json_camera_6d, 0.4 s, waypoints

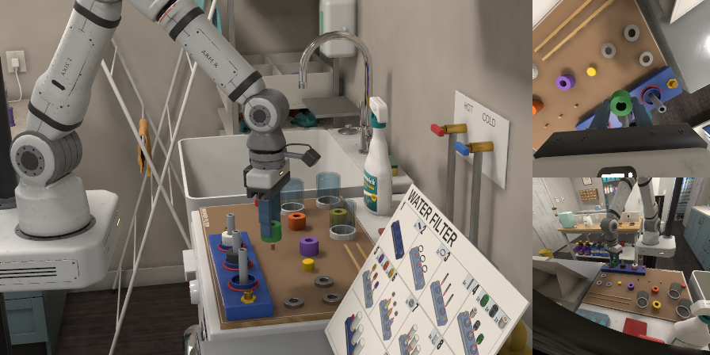R 8 90 1493, 4 94 33, -35 32 -88, 38. Base. Camera 708, -3 -94 -33
{"arm": {"position": [0.008, 0.090, 1.493], "rotation": [0.936, 0.084, -0.342, -0.350, 0.321, -0.880], "gripper": 0.038}, "base": [0.000, 0.000, 0.000]}

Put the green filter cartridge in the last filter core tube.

{"arm": {"position": [-0.038, 0.087, 1.431], "rotation": [0.936, 0.088, -0.340, -0.350, 0.318, -0.881], "gripper": 0.028}, "base": [0.000, 0.000, 0.000]}
